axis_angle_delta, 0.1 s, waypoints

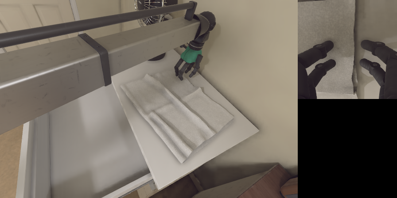R 402 -1052 194, 0 -1 -100, 7 -100 1, 44, tips 19 -30 147, 18 30 147, -18 30 147, -18 -30 146. Camera 13 -608 602, 55 -37 -75, -43 -89 12

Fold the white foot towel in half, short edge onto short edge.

position: 0.0 0.0 -1.3; gripper: 4.5; thumb: 0.0 -0.1 -0.1; index: 0.0 0.0 0.0; middle: 0.0 0.1 0.0; ring: 0.0 0.0 0.0
